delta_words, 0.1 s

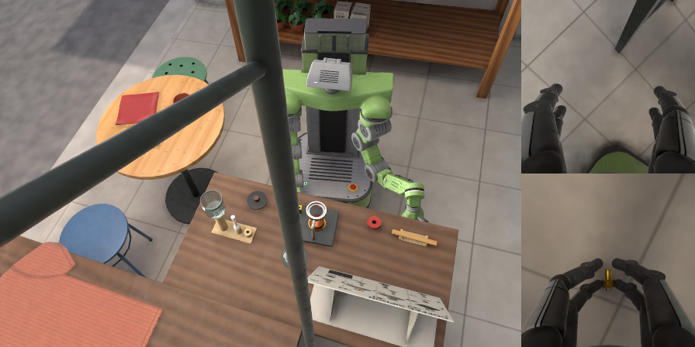R -73 2204 946, -2 98 21, 100 0 7, 12, tips 19 -14 147, 18 13 147, -18 17 148, -18 -17 148. L 462 1920 882, 5 95 -30, -91 -8 -42, 126, tips 18 74 147, 18 -74 147, -18 -74 147, -18 74 147. Base. Camera 2273, -11 83 55, 99 13 0

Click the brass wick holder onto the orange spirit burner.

R left 6 up 21 away 12 ccw 9 open 1t500500500i500500500m500492497r500508497 B500500500
